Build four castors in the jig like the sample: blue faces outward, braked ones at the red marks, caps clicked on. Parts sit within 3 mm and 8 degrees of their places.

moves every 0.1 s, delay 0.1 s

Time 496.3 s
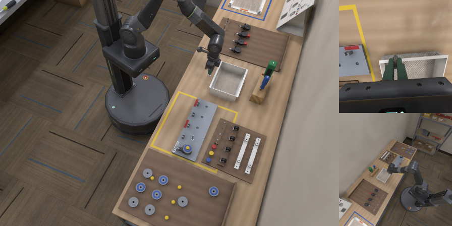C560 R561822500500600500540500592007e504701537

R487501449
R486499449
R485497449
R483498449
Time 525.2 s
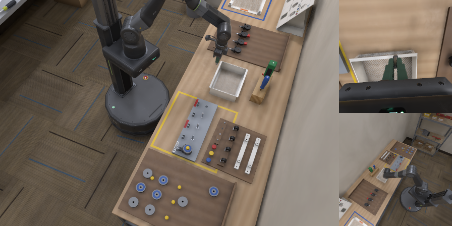C560 R574821521500600500540500592007e509702549

R483499446
R483499448
R484499450
R486500449
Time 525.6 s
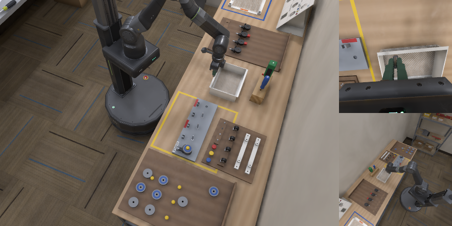C560 R567821498500600500540500592007e507703537

R486501448
R485503448
R484506449
R487517455
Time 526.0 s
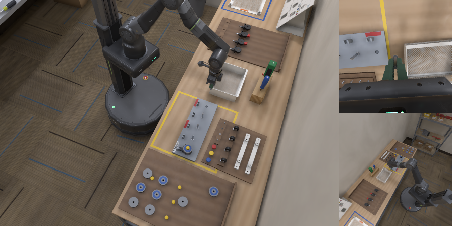C560 R561823475500600500540500592007e507707524

R490527463
R493533476
R495533488
R497524496
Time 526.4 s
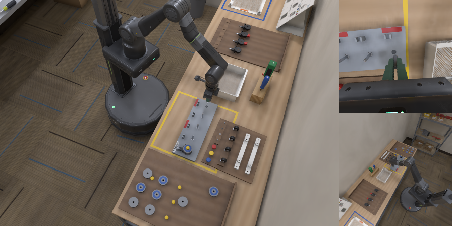C560 R558836463500600500540500592007e511716515

R499514500
R499506501
hold
hold
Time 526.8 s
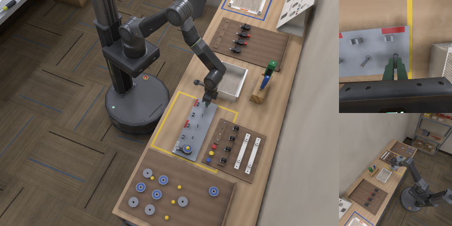C560 R558840463500600500540500592007e513718513

hold
hold
R500499501
R500499502
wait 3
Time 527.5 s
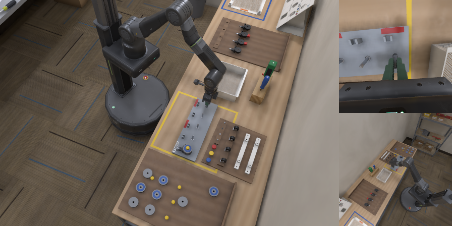C560 R558840463500600500540500592007e513718514

R499500500
R499501499
R500502499
R500503500
R500504501
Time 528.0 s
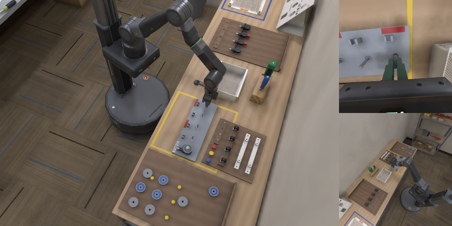C560 R558841463500600500540500592007e513719513

R499504501
R499504501
R499504501
R499503501
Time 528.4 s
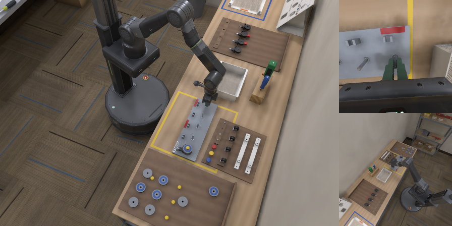C560 R558844463500600500540500592007e514720513

hold
hold
R499500500500500500515
hold
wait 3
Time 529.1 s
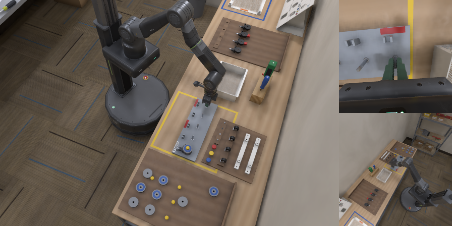C560 R558844463500600500540500592022e514720513

hold
R499496501
R500490502
R500481502
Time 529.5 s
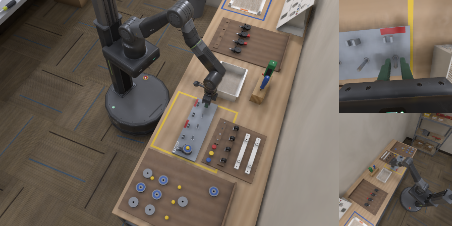C560 R558842463500600500540500592022e513719513

R499473501
R490471496500500500540
R476475489500500500540
R465483483500500500540
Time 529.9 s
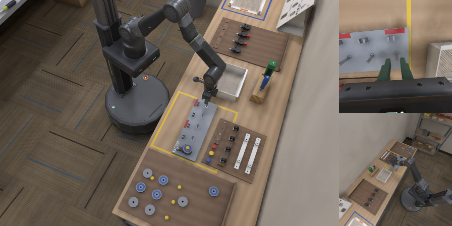C560 R553831461500600500540500592032e507712515

R459491481500500500535
R455497480
R454498480
R453499480
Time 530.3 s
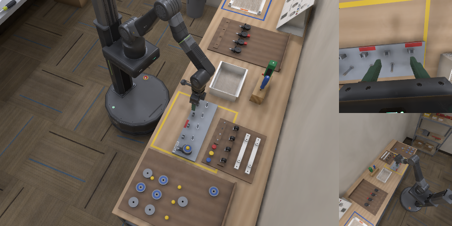C560 R534829452501600500540500592067e497708510

R452499479
R452499478
R453499479
R455499481
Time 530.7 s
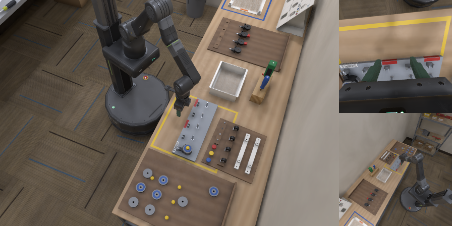C560 R514829442501600500540500592067e487706504

R457499484
R465499488
R478499492
R489500496
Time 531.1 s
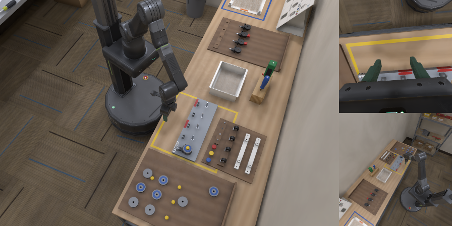C560 R499829436501600500540500592067e480706500

hold
hold
hold
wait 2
B502494500
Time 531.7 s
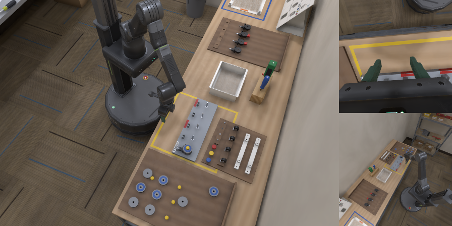C560 R498829435500600500540500592067e480706500

B506485500
B510474500
B514464499
B517455499
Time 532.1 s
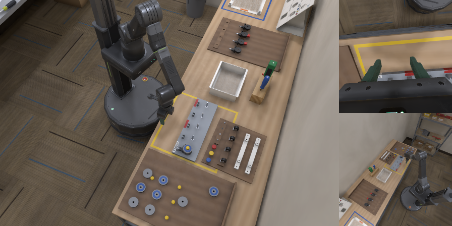C560 R495829427500600500540500592067e476706489

R499499499 B520449499
B522444500
B523441500
B523439499
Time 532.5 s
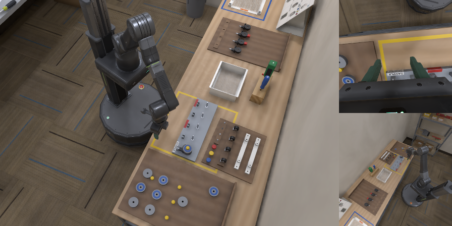C560 R487829403500600500540500591067e468706465

B523440499
B522443499
B521448499
R500499502 B518454499
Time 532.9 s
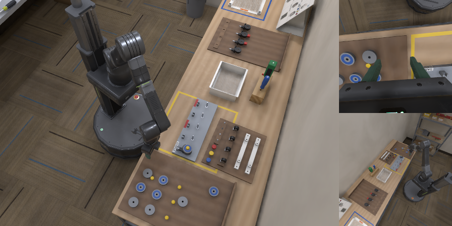C560 R478829377500600500541500591067e459706439

B515462500
B511471500
B507481500
hold
